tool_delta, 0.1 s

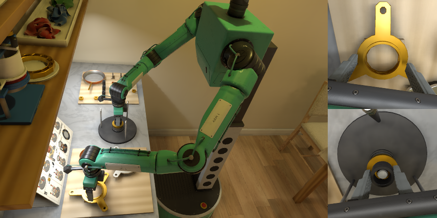R -120 942 956, 0 100 0, -16 0 99, 41. L -164 954 550, 0 100 0, 2 0 100, 92. Base. Camera 1015, 9 65 76, 99 -14 0

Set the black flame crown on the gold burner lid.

R501500501500500500515 L500500500500500500500 B500500500
